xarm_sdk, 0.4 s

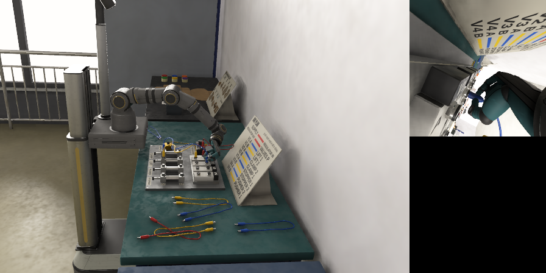R 480 -250 75, -77 -50 -41, 52 -85 7, 1, tips 15 28 90, 16 46 91, 5 38 52. Base. Camera 295 -1745 832, 11 92 -39, 99 -9 6
arm.set_servo_cartesian([479.8, -250.2, 74.9, 170.6, 65.5, 22.7])
arm.set_gripper_position(10)
arm.move_thumb(14.7, 28.5, 89.7)
arm.move_index(15.7, 45.7, 90.8)
arm.move_middle(5.2, 38.4, 52.2)
base.move(0.0, 0.0, 0.0)

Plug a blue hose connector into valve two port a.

arm.set_servo_cartesian([479.9, -250.9, 76.9, 170.7, 65.7, 22.8])
arm.set_gripper_position(0)
arm.move_thumb(20.2, 47.9, 78.1)
arm.move_index(19.7, 29.6, 79.0)
arm.move_middle(5.2, 38.5, 52.1)
base.move(0.1, 0.0, 0.0)
